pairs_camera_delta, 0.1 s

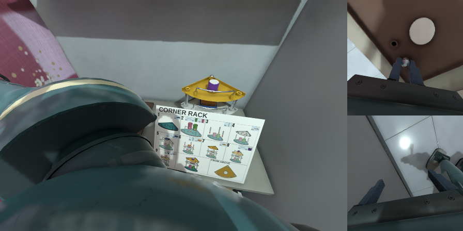R 236 927 418, 3 71 71, -94 -22 26, 110. L -295 164 614, 0 70 72, 79 -44 42, 20. Base. Head 52 46. Camera 1389, 0 -70 -72

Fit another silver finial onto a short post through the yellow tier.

L: position x=+0 y=-7 z=-9 grip=-20 | base forward=+0 left=+0 turn_left=+0.0
